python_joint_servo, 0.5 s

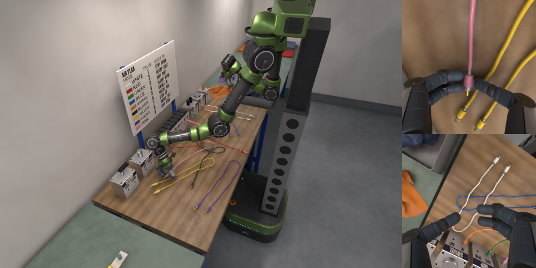R joints -5 -10 136 -40 -106 -142, 359 -277 201, -15 -10 -98, -58 82 1, 26, tips 0 -22 129, 12 21 130, -12 21 130. L joints 32 20 65 -28 -111 -50, 451 505 2, 5 -1 -100, -97 23 -5, 16, tips 0 16 128, 12 -17 130, -12 -17 131. Torso joints 707. Base. Camera -95 1185 969, 34 -71 -62, -91 -41 -3
right.servo_j([-0.086, -0.179, 2.370, -0.699, -1.846, -2.483])
right.gripper.move(0.026)
right.move_thumb(0.000, -0.022, 0.129)
right.move_index(0.012, 0.021, 0.130)
right.move_middle(-0.012, 0.021, 0.130)
left.servo_j([0.564, 0.357, 1.142, -0.480, -1.940, -0.866])
left.gripper.move(0.016)
left.move_thumb(0.000, 0.016, 0.128)
left.move_index(0.012, -0.017, 0.130)
left.move_middle(-0.012, -0.017, 0.131)
torso.move(0.707)
base.move(0.000, 0.000, 0.000)

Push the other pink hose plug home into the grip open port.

right.servo_j([-0.088, -0.176, 2.368, -0.700, -1.848, -2.483])
right.move_thumb(0.000, -0.023, 0.129)
left.servo_j([0.564, 0.362, 1.127, -0.477, -1.930, -0.862])
left.gripper.move(0.008)
left.move_thumb(0.000, 0.014, 0.130)
left.move_index(0.012, -0.012, 0.130)
left.move_middle(-0.012, -0.012, 0.131)
